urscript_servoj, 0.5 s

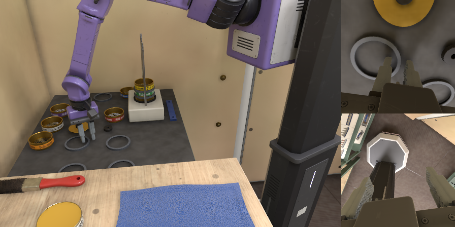R joints 154 31 56 136 -23 -74 77, 290 -80 1126, 0 0 -100, 34 -94 0, 94. L joints 123 53 -26 88 2 -25 -49, 308 607 800, 0 0 -100, -2 -100 0, 24. Torso joints 826. Base. Camera -528 729 1339, 76 -42 -49, -48 -88 -1
servoj([2.6960, 0.5385, 0.9762, 2.3755, -0.4072, -1.2850, 1.3424]) # right
rq_move(0) # right
servoj([2.1548, 0.9227, -0.4596, 1.5383, 0.0424, -0.4324, -0.8511]) # left
rq_move(190) # left
set_torso([0.826])
set_base([0.000, 0.000, 0.0000])

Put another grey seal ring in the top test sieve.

servoj([2.1351, 0.9311, -0.4435, 1.5300, 0.0386, -0.4235, -0.8539]) # left
rq_move(238) # left
set_base([0.000, 0.000, -0.0006])
